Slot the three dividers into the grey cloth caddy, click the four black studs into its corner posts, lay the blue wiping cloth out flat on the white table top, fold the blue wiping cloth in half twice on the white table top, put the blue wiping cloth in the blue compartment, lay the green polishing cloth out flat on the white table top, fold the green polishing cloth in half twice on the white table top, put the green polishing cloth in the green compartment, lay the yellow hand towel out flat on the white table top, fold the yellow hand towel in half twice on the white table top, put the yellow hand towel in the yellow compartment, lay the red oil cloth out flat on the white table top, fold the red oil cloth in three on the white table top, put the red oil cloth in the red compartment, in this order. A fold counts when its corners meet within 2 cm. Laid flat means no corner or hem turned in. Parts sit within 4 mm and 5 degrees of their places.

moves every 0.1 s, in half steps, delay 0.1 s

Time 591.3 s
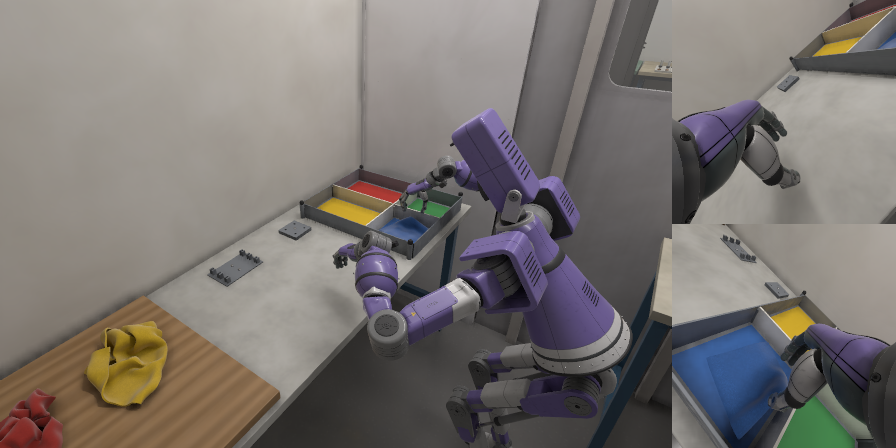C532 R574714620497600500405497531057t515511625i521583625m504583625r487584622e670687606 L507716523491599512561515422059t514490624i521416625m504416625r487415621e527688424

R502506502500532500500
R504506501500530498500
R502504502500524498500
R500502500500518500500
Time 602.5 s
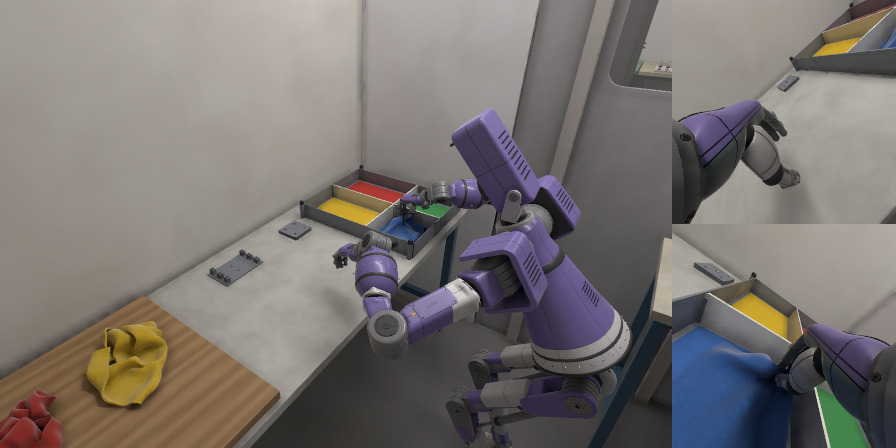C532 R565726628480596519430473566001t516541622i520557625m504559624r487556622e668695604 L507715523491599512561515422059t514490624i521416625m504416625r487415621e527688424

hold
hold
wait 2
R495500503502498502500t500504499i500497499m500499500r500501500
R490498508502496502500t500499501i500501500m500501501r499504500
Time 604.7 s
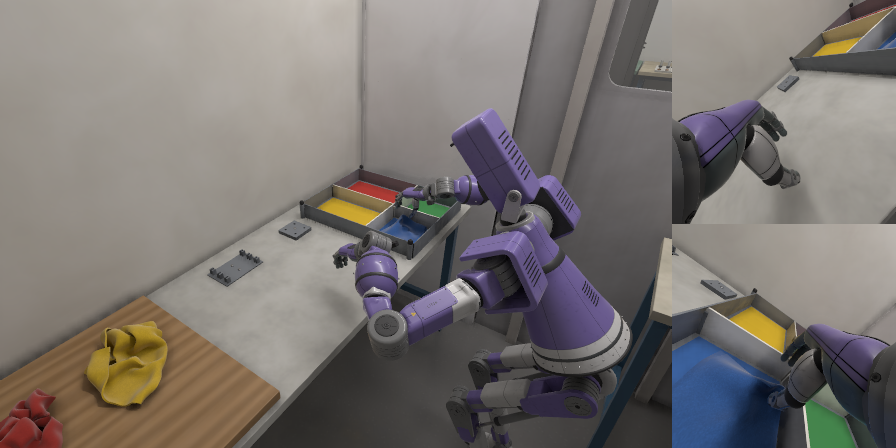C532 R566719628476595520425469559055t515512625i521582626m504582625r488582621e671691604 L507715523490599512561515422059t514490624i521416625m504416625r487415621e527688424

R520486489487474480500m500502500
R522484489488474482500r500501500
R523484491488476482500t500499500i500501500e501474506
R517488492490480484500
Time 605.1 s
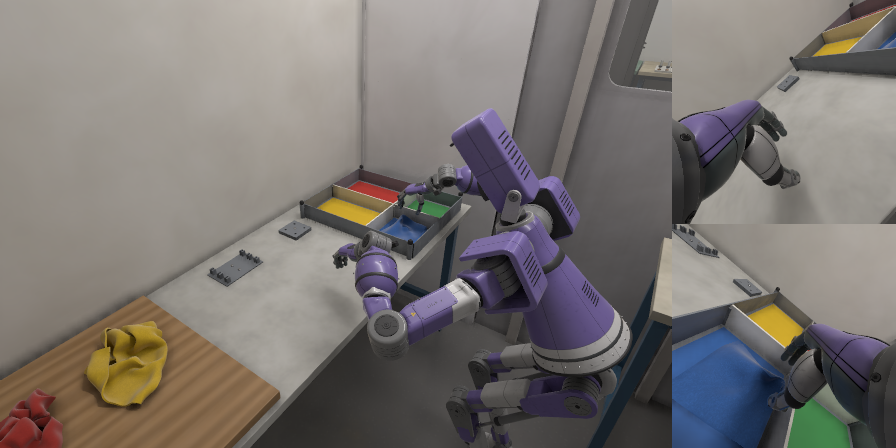C532 R571716626487599508412485545058t515510625i521583626m504584625r488584621e673685606 L507715523490599512561515422059t514490624i521416625m504416625r487415621e527688424

R511492495493486489500
R507496496497492495500
hold
hold
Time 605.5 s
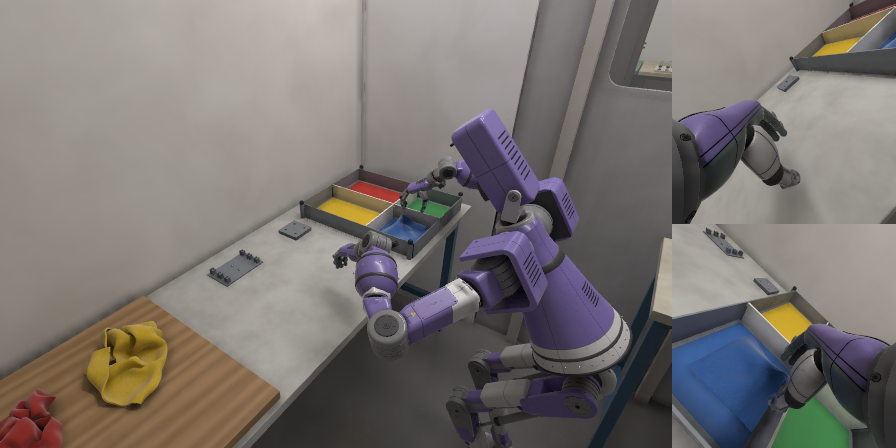C532 R574714624495600502407495535059t515510625i521584626m504584625r487584621e672683606 L507716523490599512561515422059t514490624i521416625m504416625r487415621e527688424

hold
R490506508497502497500t500501500m500499500r500498500
R481514517496506493500t501506500i500498500m500498500r500495500
R471522525495508489500t500502500i500499500r500498500
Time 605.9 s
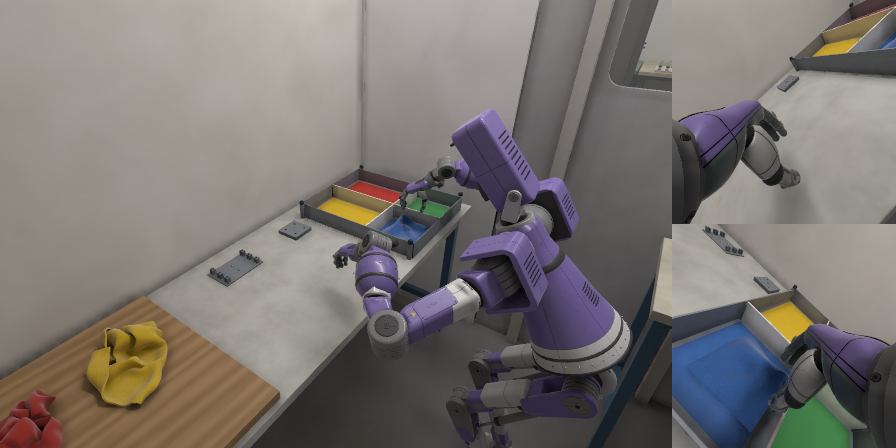C532 R573715625497600501407497536059t515510625i521584626m504584625r488584621e671683607 L507715523490599512561515422059t514490624i521416625m504416625r487415621e527688424

R464528531495510485500t500506500i500493500m500493500r500495500
R468532530495510485500i500489500m500490500r500495500
R475532526495510489500i500494500m500495500
R485528516499506494500t500504500i500495500m500495500r500495500
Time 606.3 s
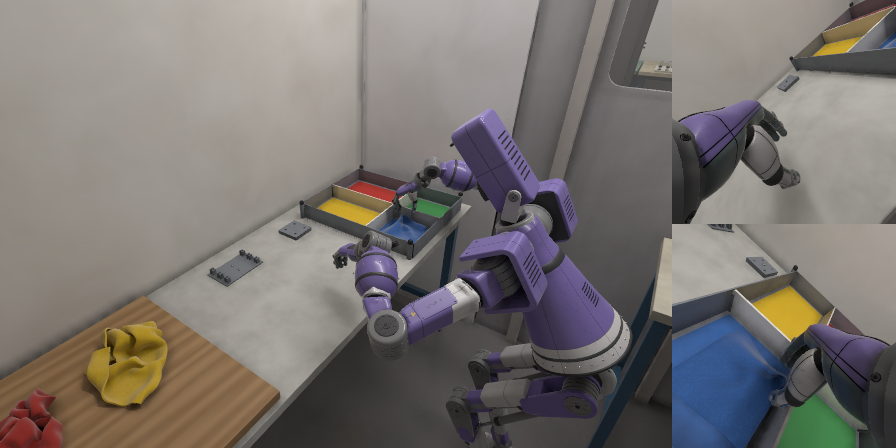C532 R567721631507600496410508543044t515516625i521575626m504575625r488577622e658687608 L507716523490599512561515422059t514490624i521416625m504416625r487415621e527688424

R493524506t500504500r500496500
R497522503t500504500
R498522502t500504499i500497499m500498499
R498524500t500501500i500499500m501500500
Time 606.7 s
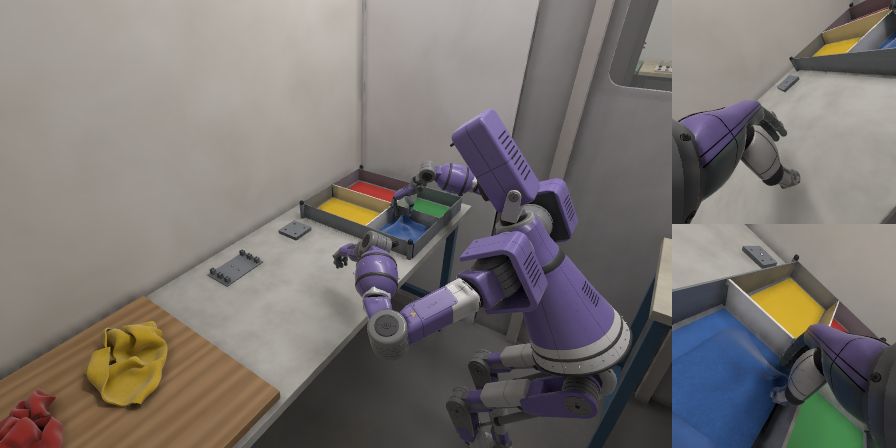C532 R565727633509600495411510544037t515520625i521573626m504572625r488573622e654689607 L507715523490599512561515422059t514490624i521416625m504416625r487415621e527688424

R498522500
R498518500i500501500m500501500
R498514498
R500508498
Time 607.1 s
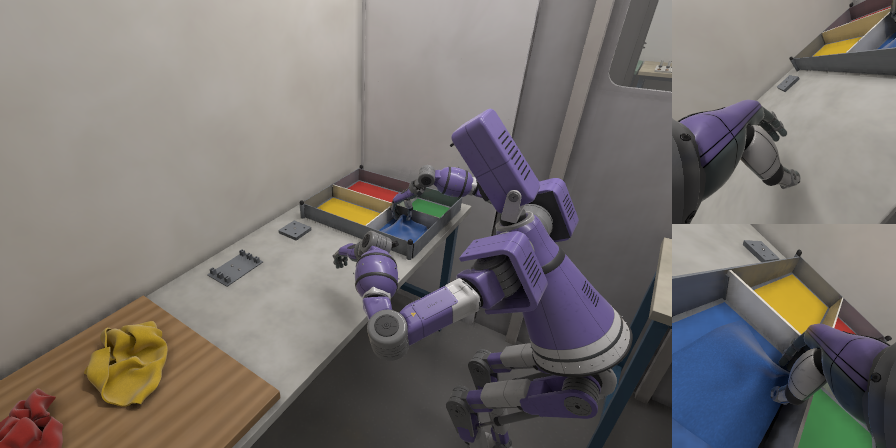C532 R565731633509600496411510544036t515521625i521572625m504572625r488573621e654690607 L507715523490599512561515422059t514490624i521416625m504416625r487415621e527688424

hold
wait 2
Rt500505500i500496500m500496500r500495500
R500500502
Rt500501500i500499500m500499500
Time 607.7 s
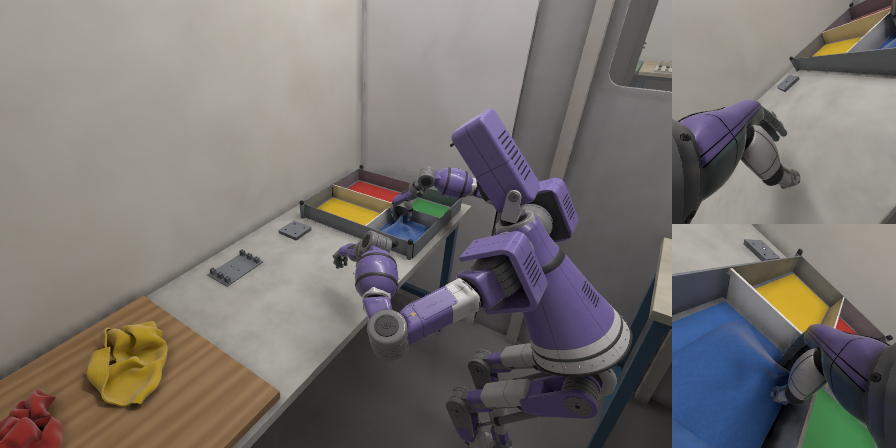C532 R565732633509600496411510544035t515522625i521571625m504572625r488572622e654691606 L507715523490599512561515422059t514490624i521416625m504416625r487415621e527688424

Rt500505499i500498500m500499500r500495500
Rt501509498i500495499m500498500
Rt501513497i500493498m500497499
Rm500497500r500498500
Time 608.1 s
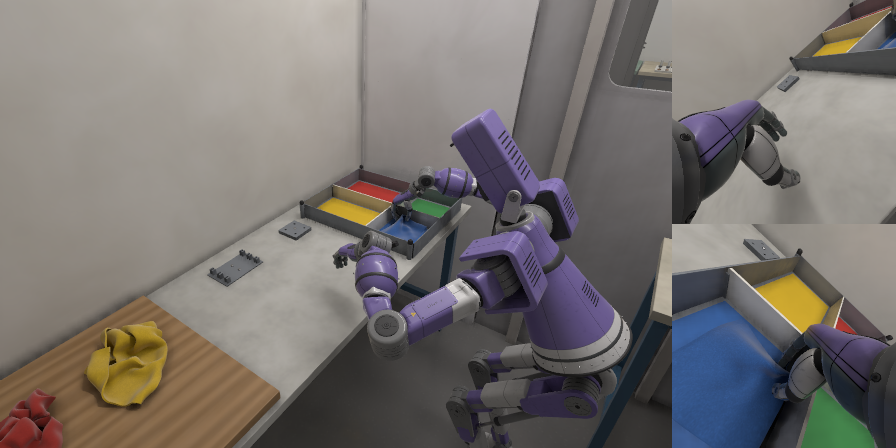C532 R565732633509600496411510544025t515528624i521567625m504569625r488565622e654691606 L507715523490599512561515422059t514490624i521416625m504416625r487415621e527688424

Rt500506499i500497500m500497500r500498500
R498500500m500498500
Ri500498500m500498499r500498500
Rt500503499i500496499m500497499r500497500
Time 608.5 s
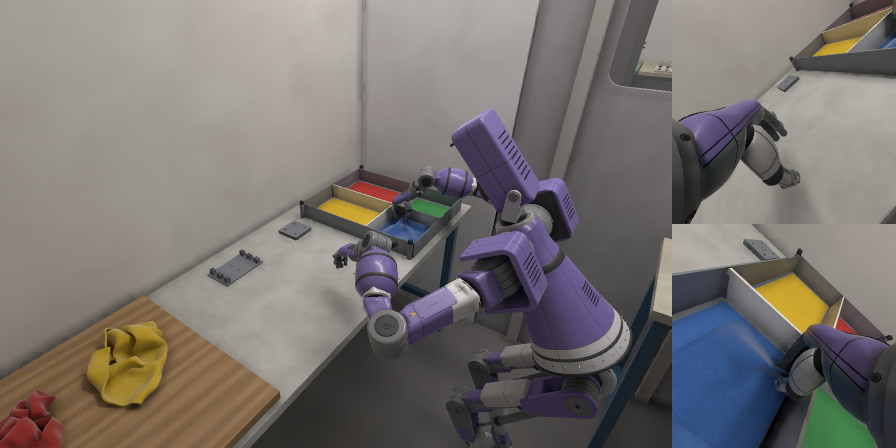C532 R565732633509600496411510544012t516537622i521562624m504565625r488563622e654691606 L507715523490599512561515422059t514490624i521416625m504416625r487415621e527688424

R500502500
hold
hold
Rt500502500
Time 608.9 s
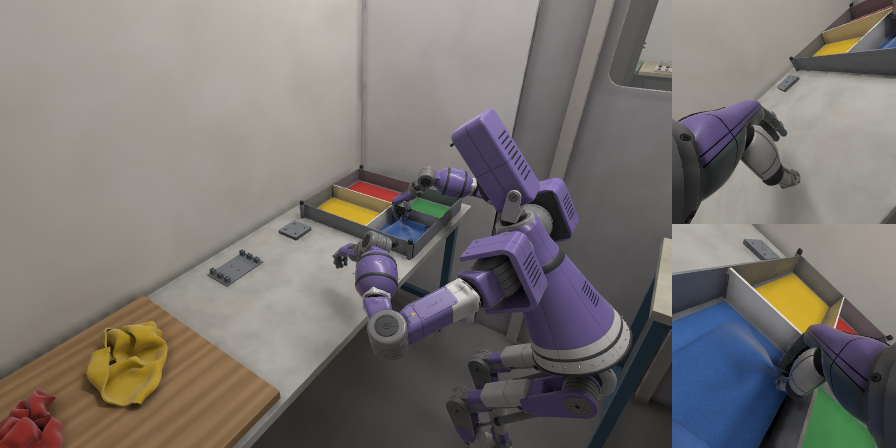C532 R564732633509600496411510544007t516539622i521560624m504563624r488560622e654691606 L507715523490599512561515422059t514490624i521416625m504416625r487415621e527688424

hold
Rt500503500i500498500r500499500
Ri500497500m500499500
Rt500503499
Rt500504499i500496499m500498500r500498500
Rm500498500
hold
Rt500504499i500496499m500498500r500499500
R502500500
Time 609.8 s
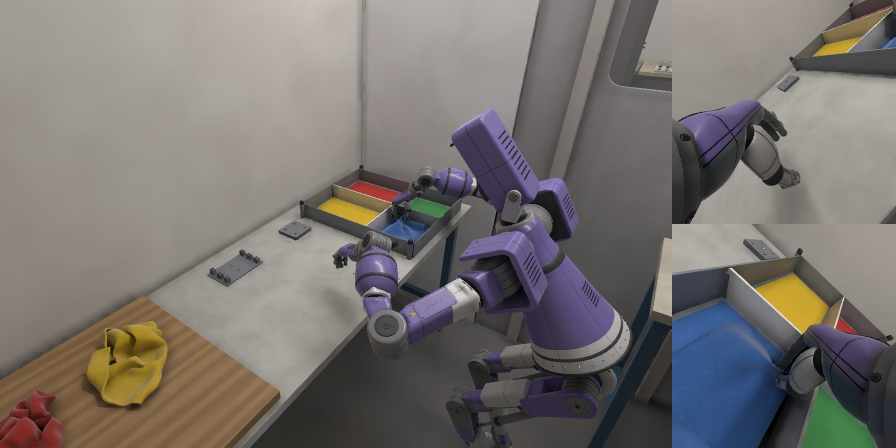C532 R564732633509600496411510544005t516540622i521559624m504561624r488558622e654691606 L507715523490599512561515422059t514490624i521416625m504416625r487415621e527688424

R502498498503504505500r500499500
R502496498507506511500t500505499m500498500
R503494495510510516500i500496499r500499500
R503494493511512522500
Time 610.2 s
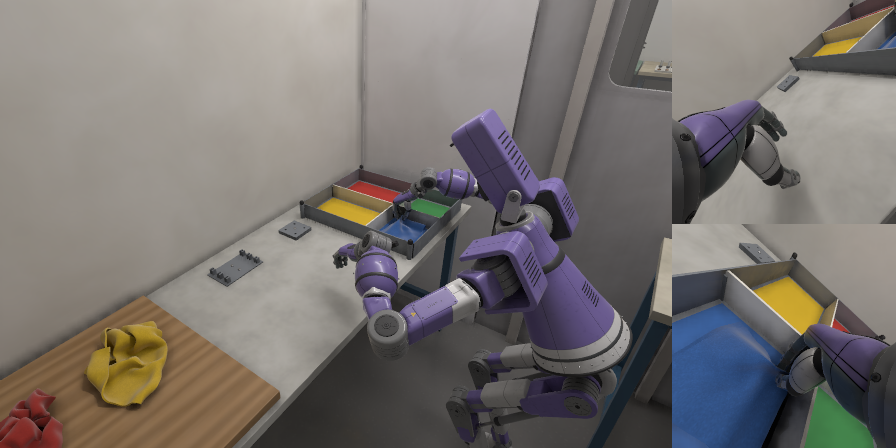C532 R565731633503600499412503547003t516541623i521558624m504560625r488557622e656691606 L507715523491599512561515422059t514490624i521416625m504416625r487415621e527688424

R500494492513510524500t500505498i499495499m500498499r500498500
R500494492513510524500
R500496492515508523500
R502500491515506523500m500498500e536502494
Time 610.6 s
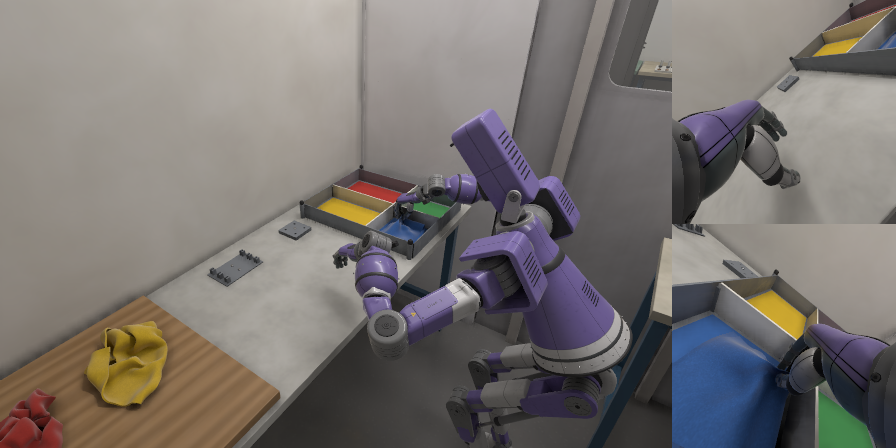C532 R564730632486599509417483554002t515541622i520557625m504559624r488555622e665693605 L507715523491599512561515422059t514490624i521416625m504416625r487415621e527688424

R502502489515506523500
R502502489515506523500
R502502489515508523500t501506498
R500504492515506521500
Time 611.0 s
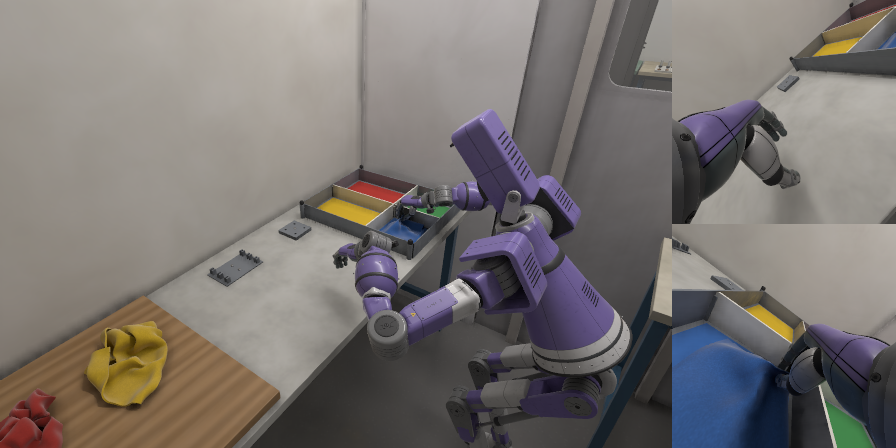C532 R564730630470593522425463554002t515541622i520557625m504558625r488555622e672694603 L507715523491599512561515422059t514490624i521416625m504416625r487415621e527688424

R501504494512504518500
R499504496509504512500
R500502498
hold
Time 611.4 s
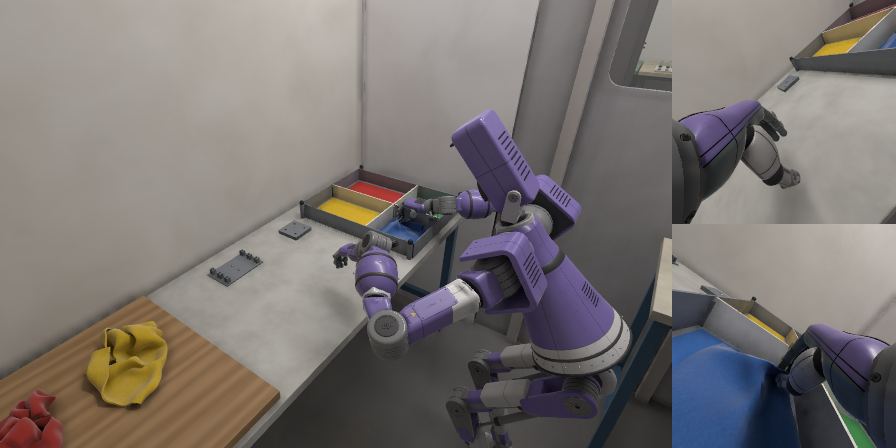C532 R563730629460587530432450553002t515541622i520557625m504558625r488555621e675698601 L507715523490599512561515422059t514490624i521416625m504416625r487415621e527688424

hold
R502502500
R503504497
R505506497
R505508497500500498500
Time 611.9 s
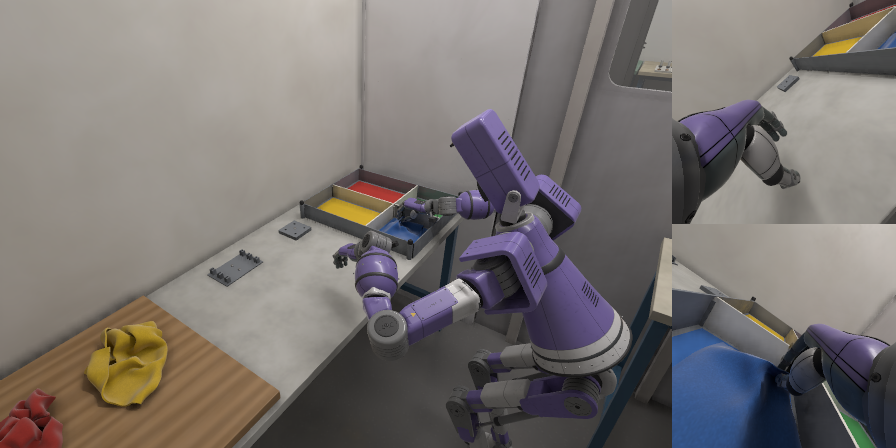C532 R564730629461587530432450553002t515541622i520557625m504558625r488555621e676699601 L507715523490599512561515422059t514490624i521416625m504416625r487415621e527688424

R505508497
R507508494498500498500
R507508494
R505510495
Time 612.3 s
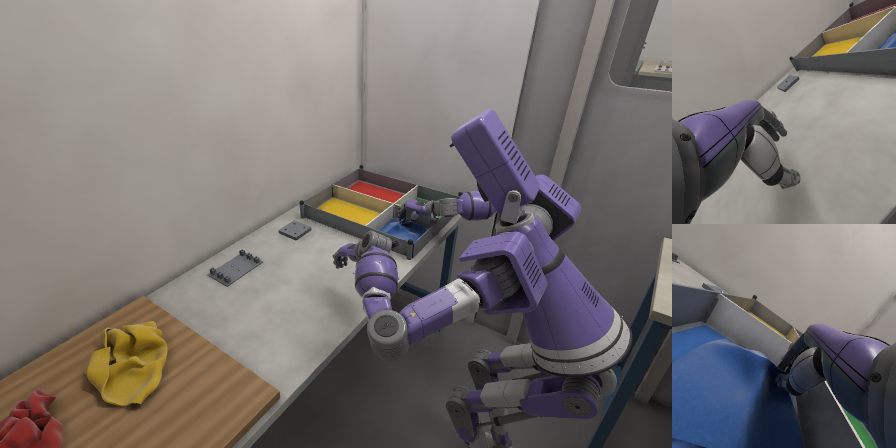C532 R565732628461587530431451553002t515541622i520557625m504559625r488555621e677698600 L507715523490599512561515422059t514490624i521416625m504416625r487415621e527688424

R503508495
R503506497500500498500i500495498
hold
hold
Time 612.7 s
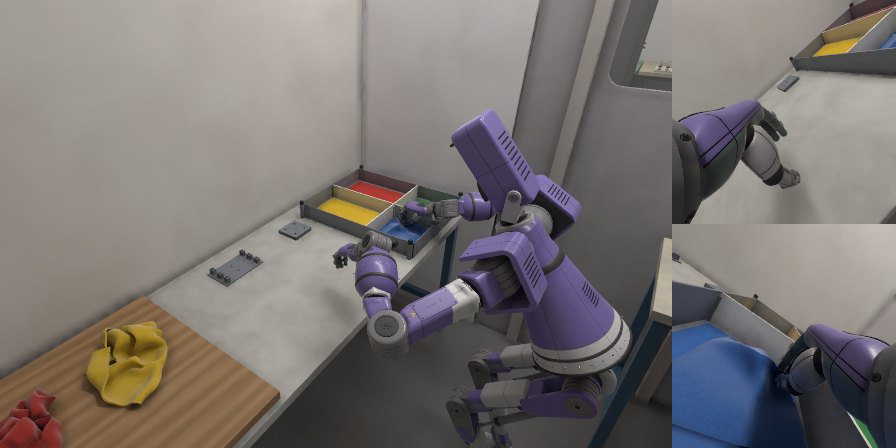C532 R566733627462587530431451554002t515541622i520558625m504559625r488555621e677698600 L507715523490599512561515422059t514490624i521416625m504416625r487415621e527688424

Ri500495499
hold
Rt501509497i500493498m500497499
R498504502497500495500t502517493i500488496m501494498r500499500
R498504502494500491500t502520491i499487495m501494497
R497506503489500486500t501513495i499490497m500496498r500501500
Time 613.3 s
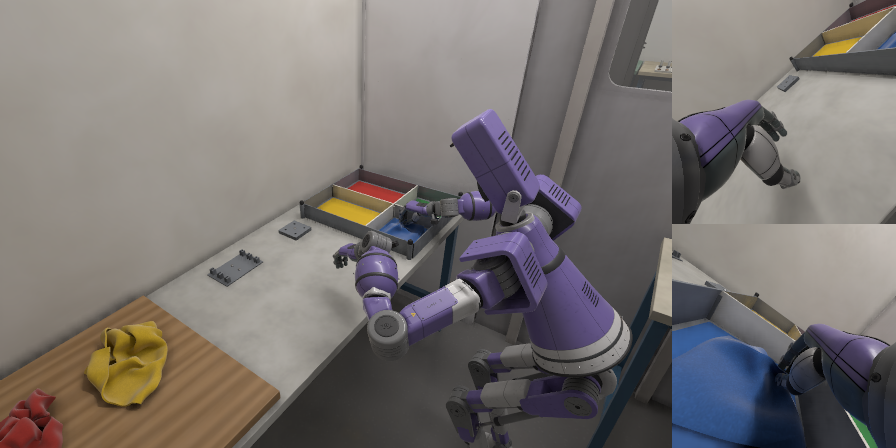C532 R566733627464589528430454554000t516542622i521558625m504558625r488554622e677698600 L507715523490599512561515422059t514490624i521416625m504416625r487415621e527688424

R495508505486500483500t500500499i500498499m500500499r500505500
R493508506485500481500t500491502i501503501m500503501r500508500
R495508505485500481500t500491502r500506500
R495506505485500481500t499490502i500506501m500505501r500505500
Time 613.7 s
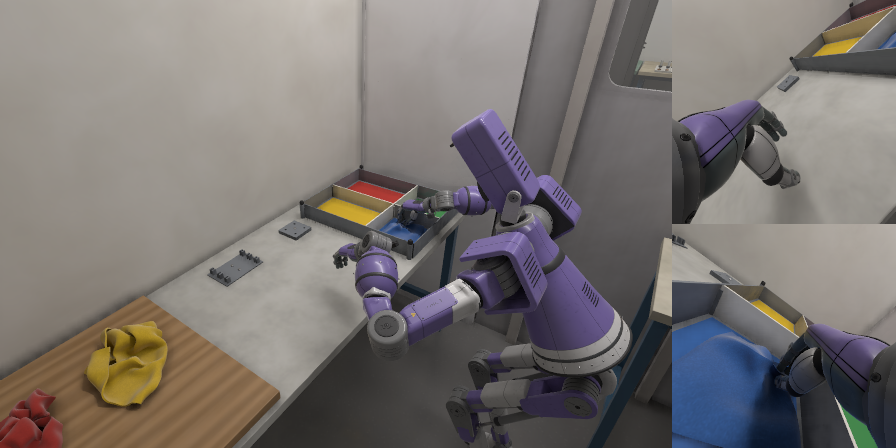C532 R565734627474595519425468558007t515537624i521559625m504559625r488560621e673697602 L507715523490599512561515422059t514490624i521416625m504416625r487415621e527688424

R495508505485500481500t500495500r500502500
R495506505485500481500t500497500i500506500m500505500r500503500e467490509
R497506503485500481500t500498500i500504500
R497506503485500481500t500497500i500504499m499504500r500502500
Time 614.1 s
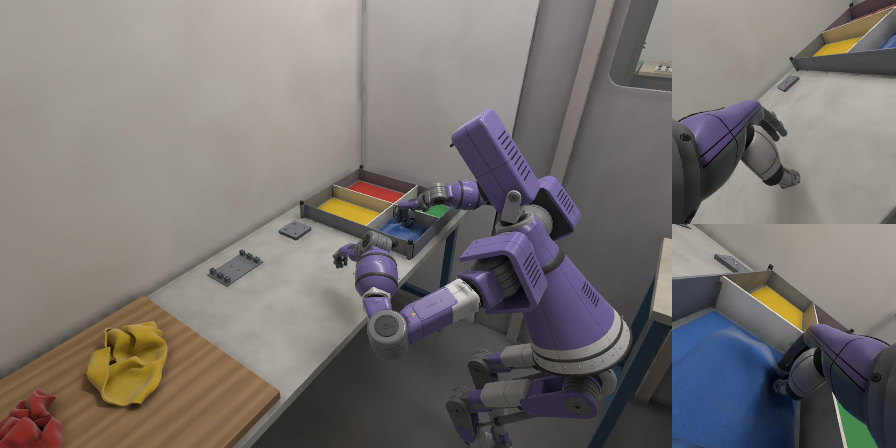C532 R565735628488599509422485561019t515531624i521565626m504564625r488564621e667695604 L507715523490599512561515422059t514490624i521416625m504416625r487415621e527688424

R497506503485500481500t500496500r500502500
R496506501488500484500t500496500i500502500m499503501
R498506500492500490500m500503501
R498506500t501505499m501502501r500498500
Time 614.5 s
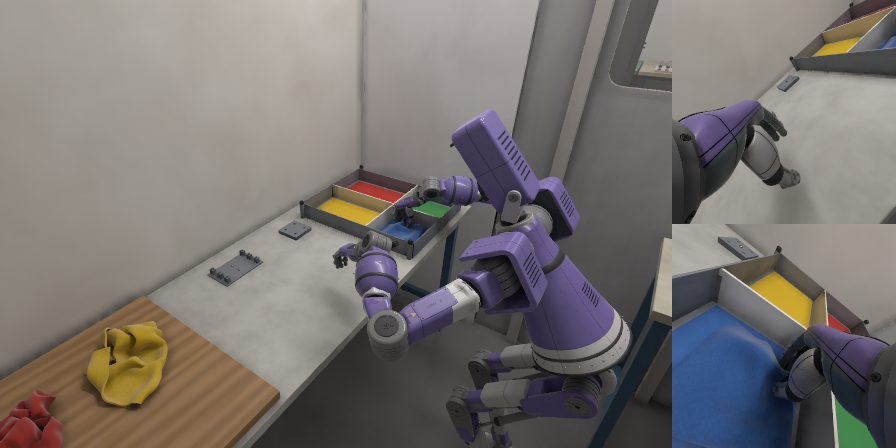C532 R565735628500600500421500561025t515527624i521569625m503566624r488566621e660694605 L507715523490599512561515422059t514490624i521416625m504416625r487415621e527688424

Rt501512497i500495499m501499500
Rt502519495i500491498m501497500
Rt502517495i500490498m500497500
Rt501510497m500498500r500499500
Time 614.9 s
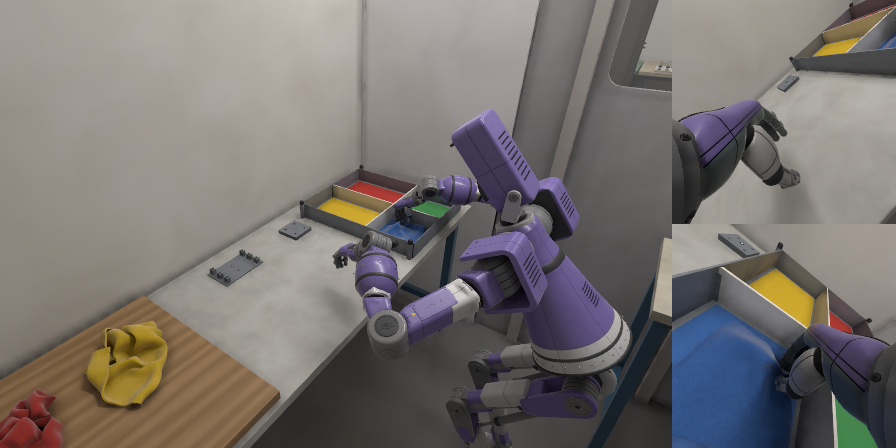C532 R565735628501600499421501561009t516540621i521565624m504563623r488564621e658694605 L507715523490599512561515422059t514490624i521416625m504416625r487415621e527688424

Rt500505499i499494499r500498500
Rt500503500i499495499
Rt500502500i500496499
Rt500496501i500498499m500502501r500502500
Rt499487502i500503500m500505502r500506500
R500504498500500498500t499483502i500506500m500508502r500509500
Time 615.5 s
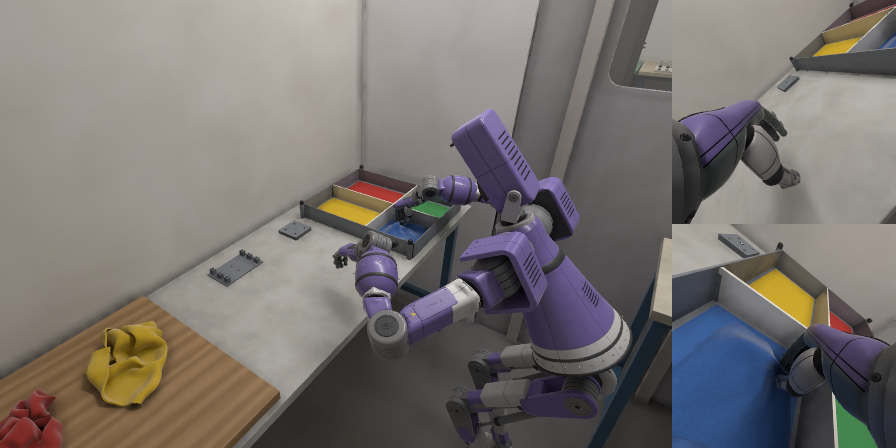C532 R565735628501600499421501561010t516539622i521565625m504562623r488563621e658694605 L507715523490599512561515422059t514490624i521416625m504416625r487415621e527688424

Ri500504501m500507502r500506500
R500506498t500490501i500507501m500511502r500509500
Rt500496500r500506500
R498506498t500494500i500506500m500514502r500509500
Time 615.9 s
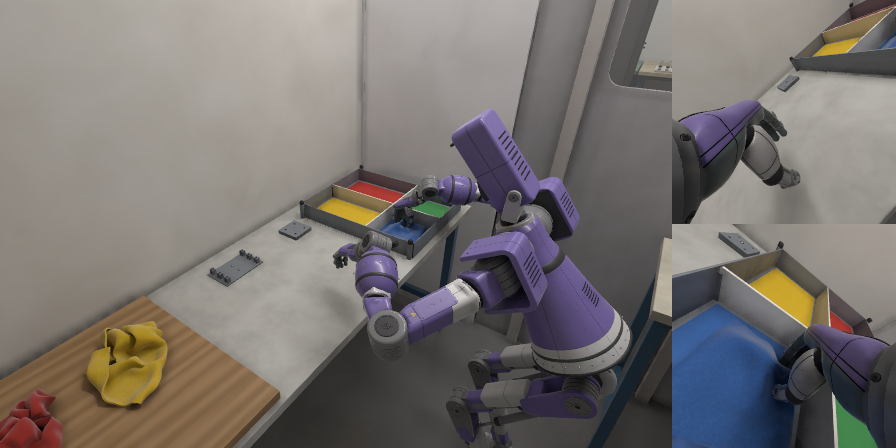C532 R565735628502600499421502562032t515523624i521572626m504568624r487572621e658694605 L507715523490599512561515422059t514490624i521416625m504416625r487415621e527688424

Rt500497500i500502500r500503500
Rt500494501i500504500m500511501r500503500
R500502500m500509501
Rt500493500i500505499m500510500r500503500
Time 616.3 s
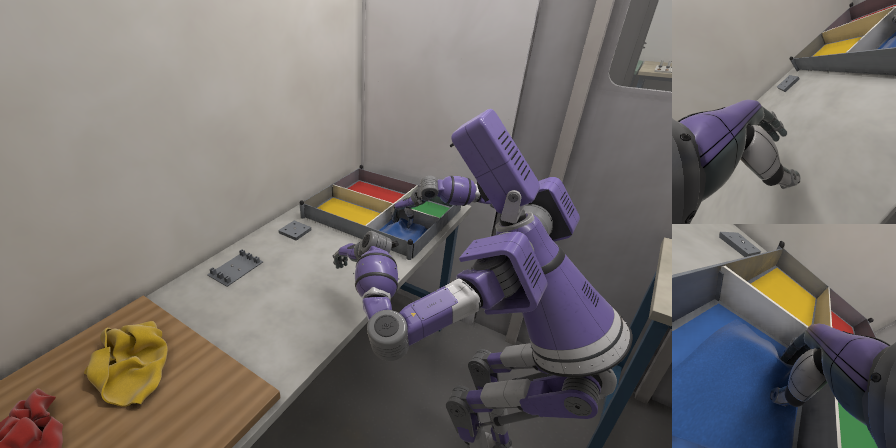C532 R564736628502600499421502561046t515518625i521577626m504580625r487578621e658694605 L507715523490599512561515422059t514490624i521416625m504416625r487415621e527688424

R500502500498500498500t501494499r500503500
Rt501494499i500502500m500504500
R500500502500500500500m500501501r500501500
Rt500504500i500498500m500501500r500497500
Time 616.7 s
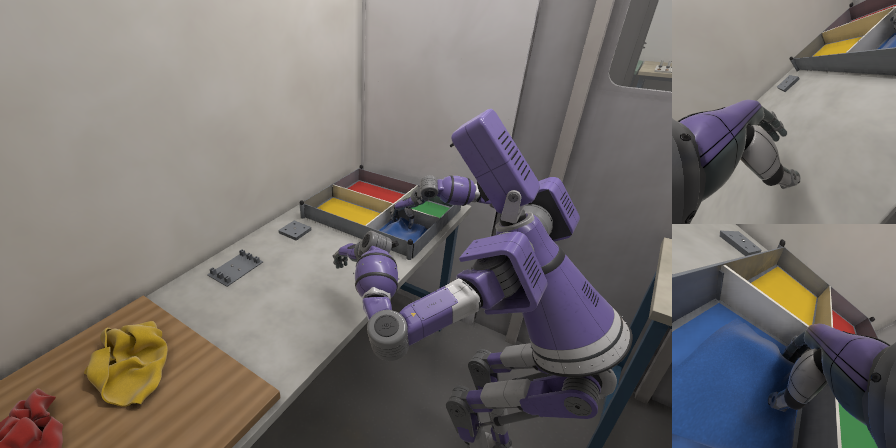C532 R565736627503600498421503561057t515511624i521581625m504587625r487581621e657694605 L507715523490599512561515422059t514490624i521416625m504416625r487415621e527688424

Rt500512500i500495500m500498500
R500500500t500518498i500491499m500495499
Rt501518497i500491499m500494499
Rt501512498i500492499m500494499r500496500
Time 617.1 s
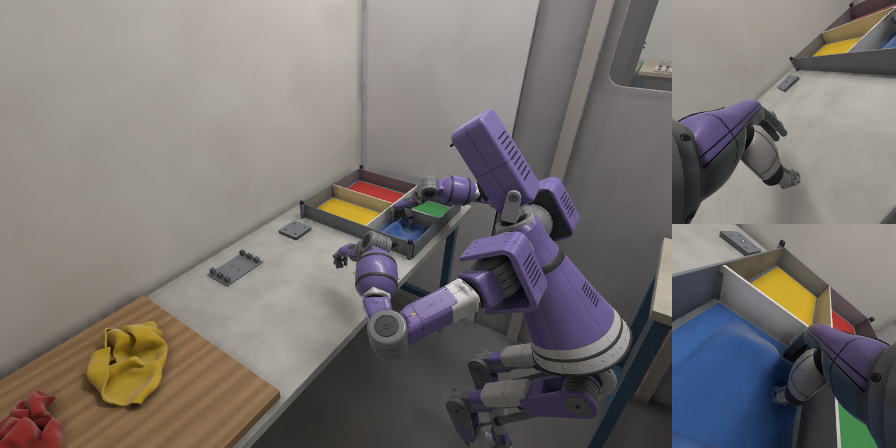C532 R565736628502600498421503561040t515524623i521574625m504584625r487578621e658694605 L507715523490599512561515422059t514490624i521416625m504416625r487415621e527688424

Rt500505500m500495500r500495500
Rt500503500i500496500m500495500r500494500
Rt500503500i500496500m500496500r500495500
Rt500502500m500497500r500496500
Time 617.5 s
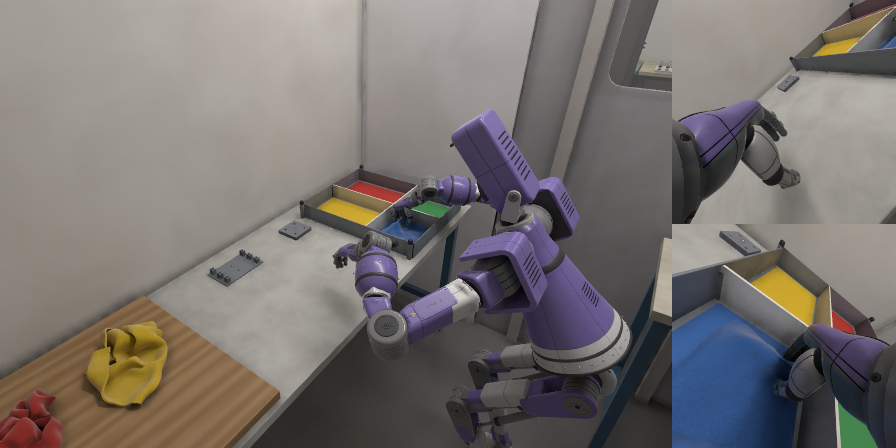C532 R565736628502600498421503561025t516532622i521568624m504577624r487573621e658694605 L507715523490599512561515422059t514490624i521416625m504416625r487415621e527688424

Rt500499501i500498500r500496500
Rt499498501m500498500r500496500
hold
hold
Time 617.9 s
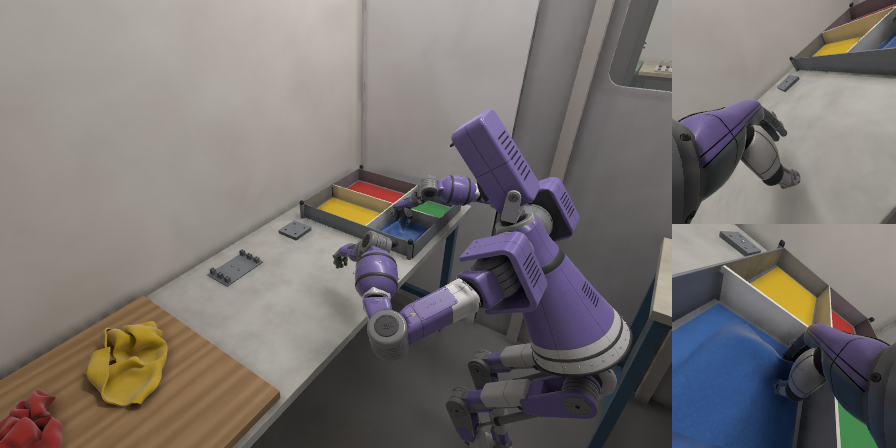C532 R565736628502600498421503561024t516532623i521567625m504574624r487568621e658694605 L507715523490599512561515422059t514490624i521416625m504416625r487415621e527688424

R500496500t500498500i500501500m500500501r500501500
R502490500t500495501i500502501m500498501r500502500
R502480498t500487501i500509501m500502501r500508500
R502472498t500492501i500506501m500501500r500505500
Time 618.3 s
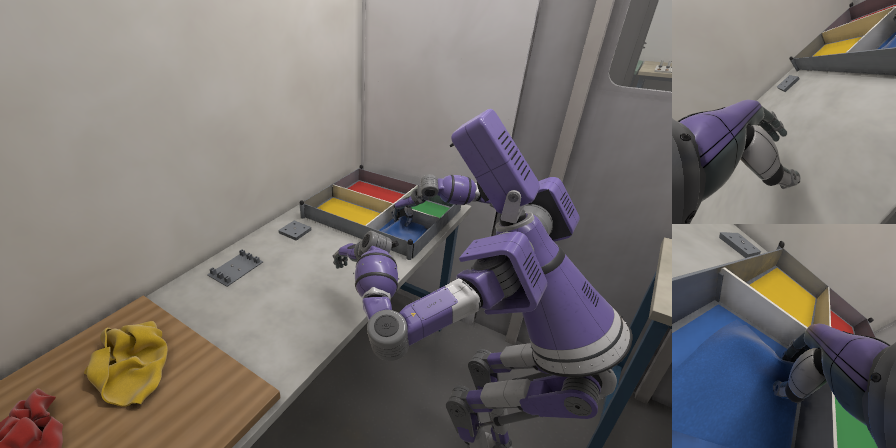C532 R565734628502600498421503561027t515528624i521568625m504573625r487569621e658694605 L507715523490599512561515422059t514490624i521416625m504416625r487415621e527688424

R504468499500496500500t500491500i500507500m500503500r500507500
R504466501500492500500t500499500i500501500m499500500r500501500
R503462505500484502500t500494500i500505500m500504500r500505500
R504462509500476502500t500499500i500501500m500501500r500501500
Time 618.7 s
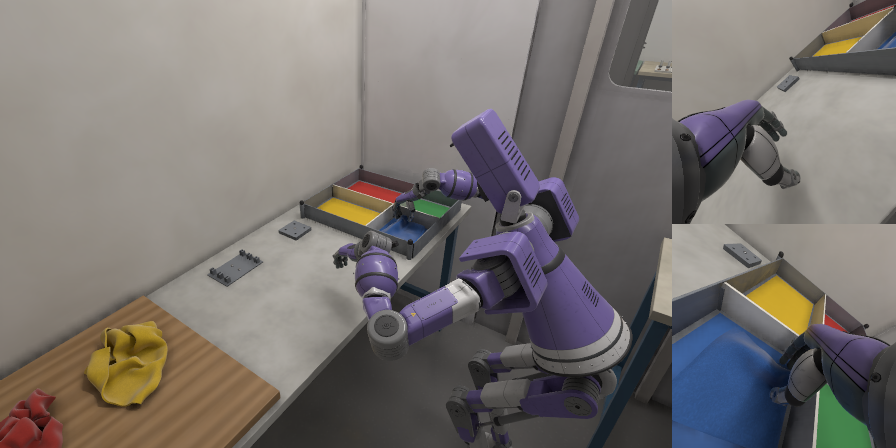C532 R565727627502600498418503558041t515519624i521575626m504575625r487576622e658692606 L507715523490599512561515422059t514490624i521416625m504416625r487415621e527688424

R505460511501468504500t500493500i500506500m500505500r500506500
R505462511501466504500t500499500i500500499m500501500r500501500
R505466511502472502500t500494500i500505500m500505500r500506500
R502472510500480502500t500495500i500505500m500505500r500505500
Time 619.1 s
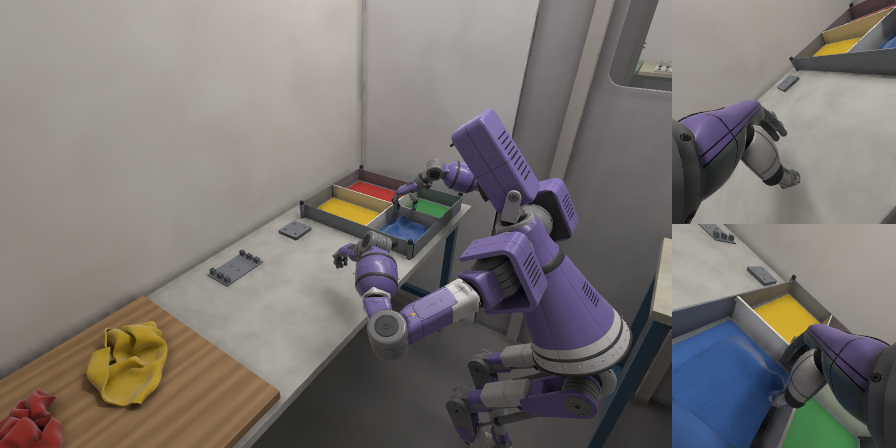C532 R566718630500600500407500537049t515515624i521579625m504579625r487580622e660688607 L507715523490599512561515422059t514490624i521416625m504416625r487415621e527688424

R501484504500488500500t500495500
hold
hold
hold
R499498504500494500500
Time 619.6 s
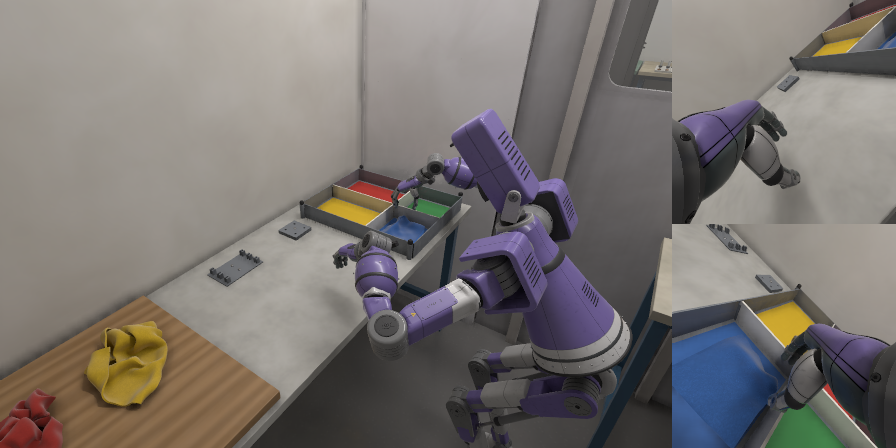C532 R567716631500600500405500530059t515510624i521584625m504584625r487585622e660687607 L507715523490599512561515422059t514490624i521416625m504416625r487415621e527688424

R498496509500486500500
R497494515500478500500
R498492517500470500500
R496492519500468500500e480490502
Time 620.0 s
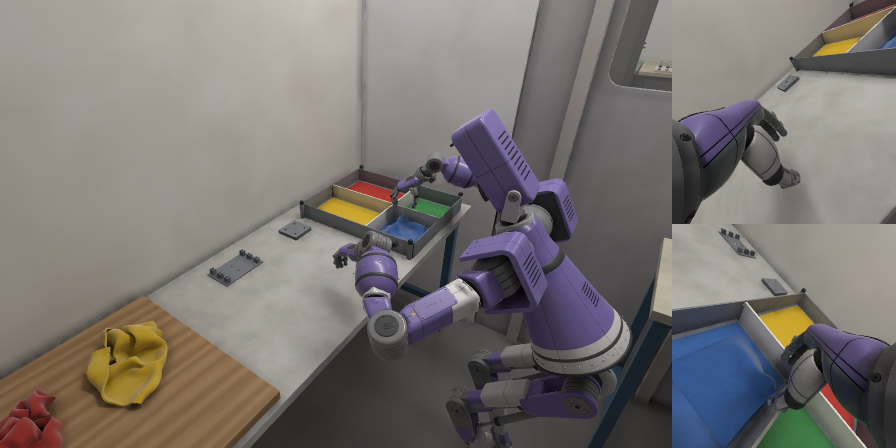C532 R566715632500600500402500521059t515510624i521584625m504584625r487585622e658687608 L507715523490599512561515422059t514490624i521416625m504416625r487415621e527688424

R497492521500468500500
R497492523500468500500
R495492522500470500500
R497490521500470500500
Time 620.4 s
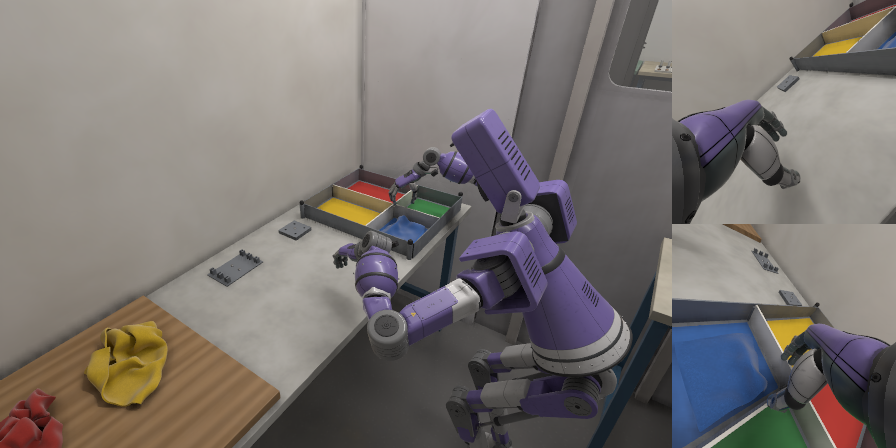C532 R565713637500600500400500496059t515510624i521584625m504584625r487585622e652685608 L507715523490599512561515422059t514490624i521416625m504416625r487415621e527688424

R496490519500468500500
R496492519500468500500
R498492521502468500500
R497492521502468500500
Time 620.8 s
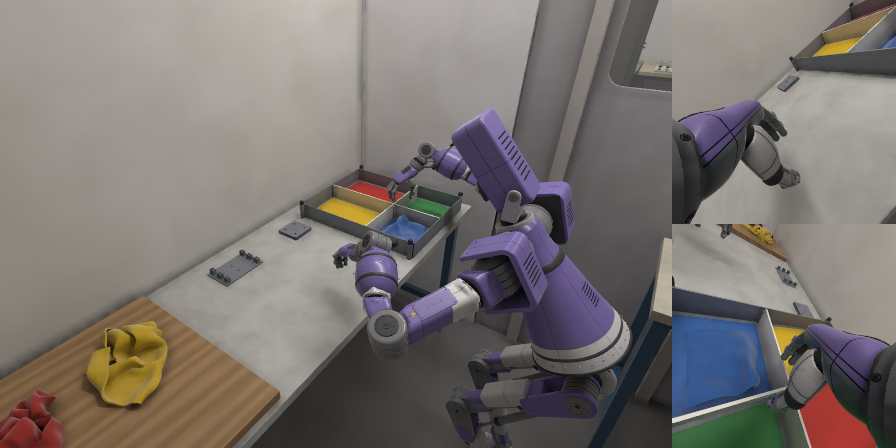C532 R565711641500600499404500472059t515510624i521584625m504584625r487585622e642682608 L507715523490599512561515422059t514490624i521416625m504416625r487415621e527688424

R494492520502470500500
R495494515500476500500
R498496511500482498500
R499498506502490498500
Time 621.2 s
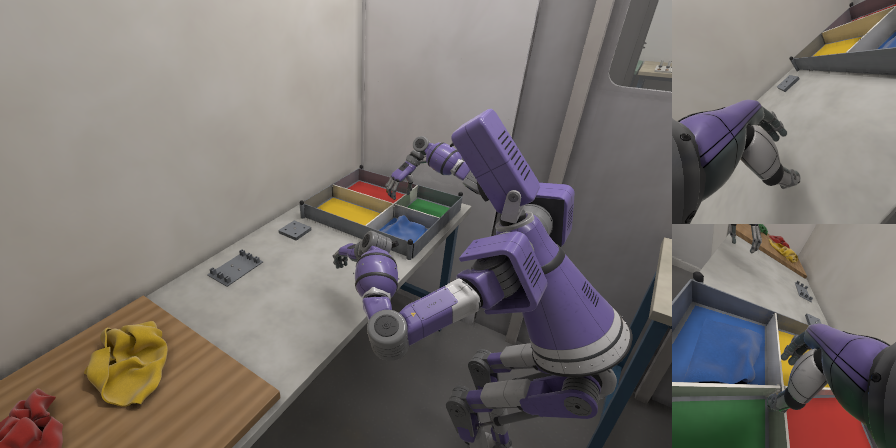C532 R564709646499600499412499452059t515510624i521584625m504584625r487585622e629674605 L507716523490599512561515422059t514490624i521416625m504416625r487415621e527688424

hold
hold
hold
hold
R502502498500508500500t500501500i500499500m500499500r500499500
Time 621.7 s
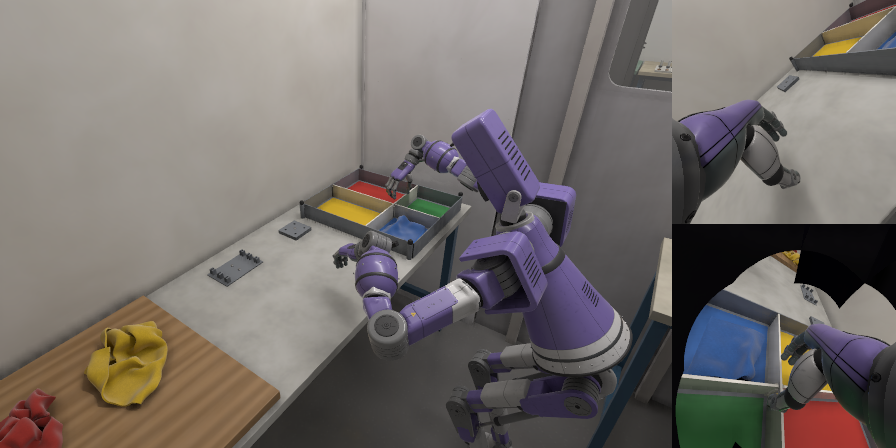C532 R564709646500600500414500448059t515510624i521584625m504584625r487585622e624671604 L507715523490599512561515422059t514490624i521416625m504416625r487415621e527688424

R502502491500516498500t500503500i500497500m500497500r500497500
R503504485499524496500t500505500i500498500m500499500r500496500
R502504481501528496500t501512499i500494499m500497499r500495500
R504506481501532496500t500504500i500496500m500496500
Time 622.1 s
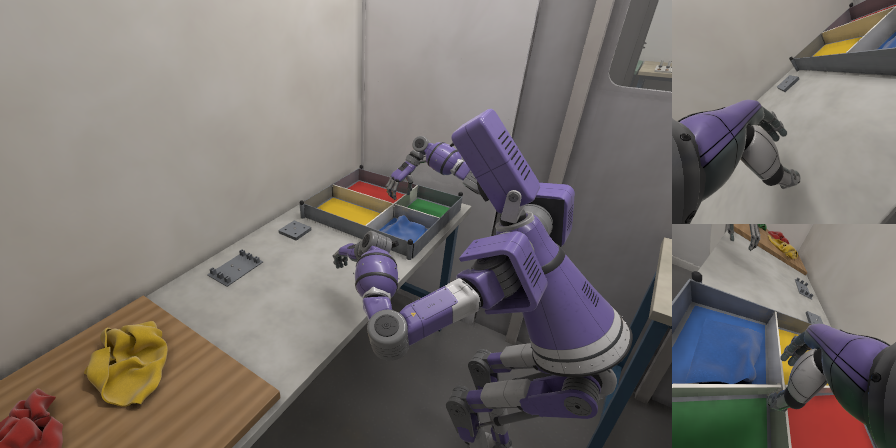C532 R564710645502600500409502458055t515512624i521582625m504582625r487582622e632676606 L507715523491599512561515422059t514490624i521416625m504416625r487415621e527688424

R504508481499532496500t500508500i500495500m500496500r500495500
R504508481499532496500t499499500i500499500m500499500r500498500e542512505
R502506481499532496500t500502500i500495500m500495500r500495500
R502506481499532496500t500501500
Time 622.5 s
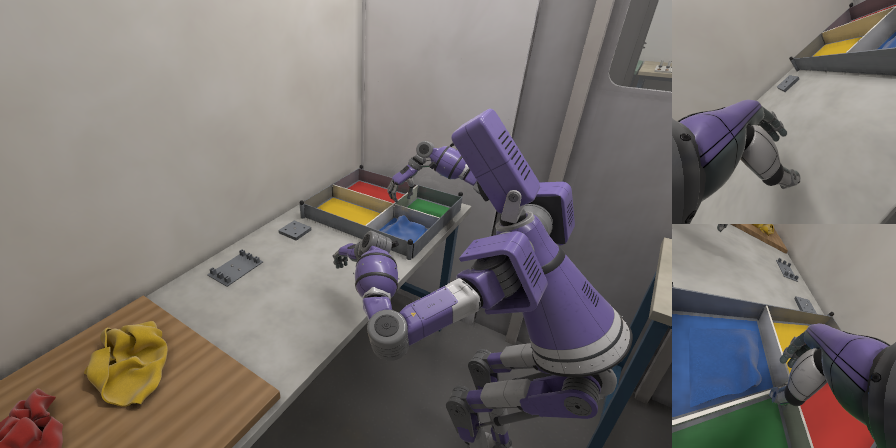C532 R565711640506600500402506481042t515520624i521577625m504578625r487577622e643681608 L507715523491599512561515422059t514490624i521416625m504416625r487415621e527688424

R502506483499532494500t500503500i500496500r500495500
R502504483499534494500t500503500i500496500m500495500r500496500
R502504481501534496500t500504500m500498500r500495500
R502506481501532496500t501516497i500491499m500495499r500496500
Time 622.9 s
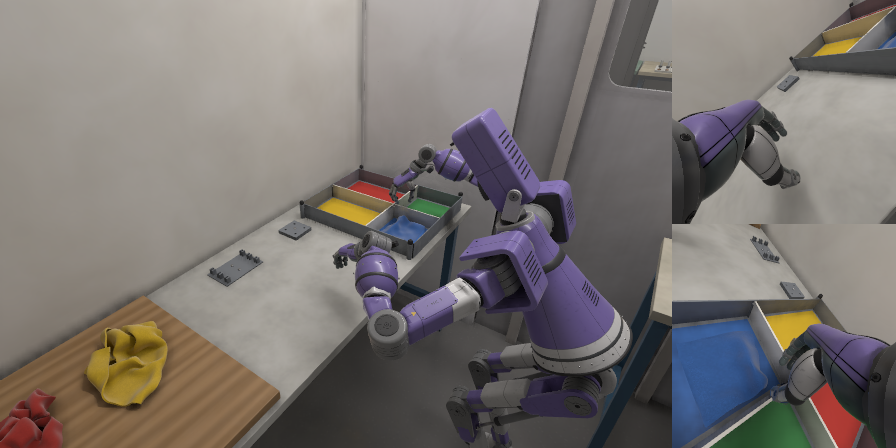C532 R566712636510600498401510506036t515522624i521572625m504573625r487572622e649683608 L507716523491599512561515422059t514490624i521416625m504416625r487415621e527688424

R502506483499532494500t500502500i500497500m500496500r500496500
R501508485499532494500t500502500i500496500m500496500r500496500
R501512485501532494500t499498502i500498501m500496501
R498522484499530494500t500500501i500499500m499500500
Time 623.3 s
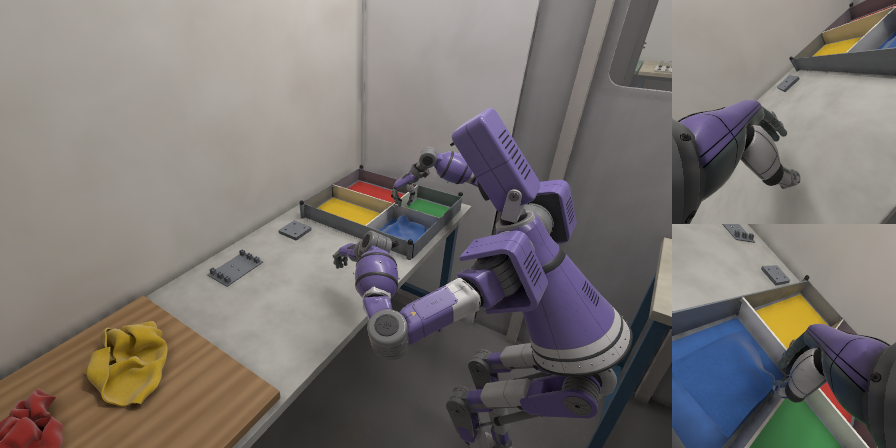C532 R566714633512599495406513530024t515528623i521566625m504568625r487567622e651684608 L507715523491599512561515422059t514490624i521416625m504416625r487415621e527688424

R496532482496526493500t501512497i500493498m500496499e496504501
R497540486496524493500t500503499i500498499m500499499
R499540494496522493500t501510497i500494499m501496499
R499534496497516495500t499494502i500503502m500499501
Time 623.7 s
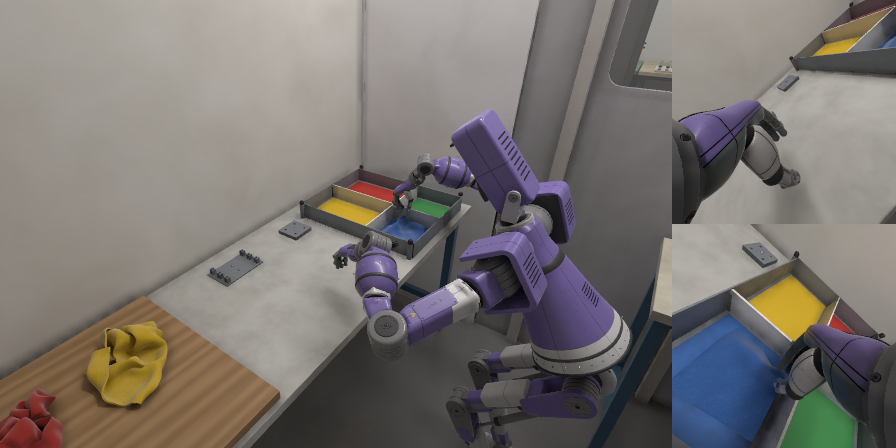C532 R566720629516598490415519549013t516535623i521561624m504565625r487565622e650685608 L507716523491599512561515422059t514490624i521416625m504416625r487415621e527688424

R500530498498510498500t500500501i500501500m500500501
R502524498500504500500t499493502i500504501
R503518497
R507512494
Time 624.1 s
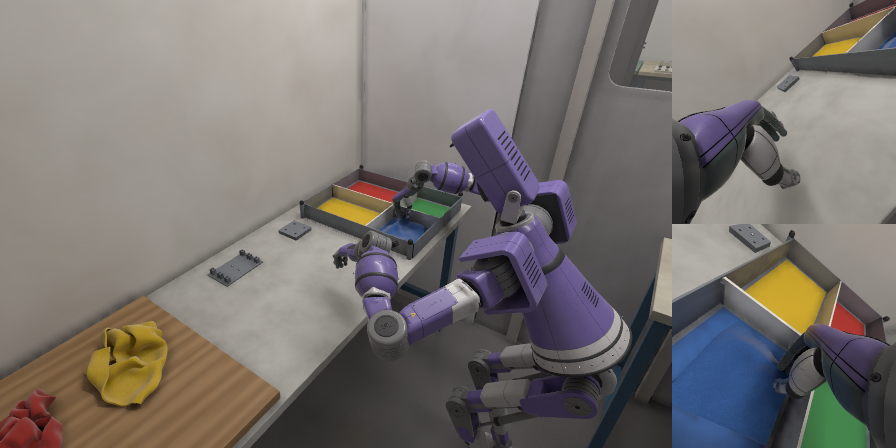C532 R566727628517598487420521556015t515533624i521563625m504564625r487565622e650687607 L507715523490599512561515422059t514490624i521416625m504416625r487415621e527688424

R507508494
R508506492
R508504492
R509502494
